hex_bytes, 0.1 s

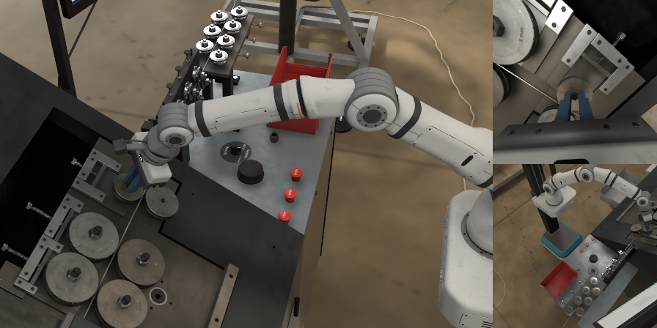R -245 1125 1096, -49 86 13, -39 -35 85, 12. Camera 1389, 0 70 72, 100 0 0

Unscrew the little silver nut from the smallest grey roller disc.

8008008007FE7FE559ED3
